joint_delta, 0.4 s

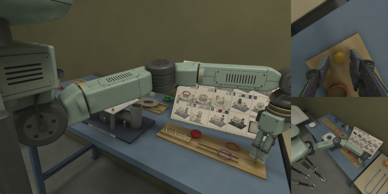R joints 22 102 92 59 79 95 39, 628 -513 904, 0 0 -100, -87 50 0, 36. Torso joints 619. Base. Camera 40 -398 1252, 81 46 -37, 52 -85 7

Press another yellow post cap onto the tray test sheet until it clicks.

R495492504509504490496500 B500500500
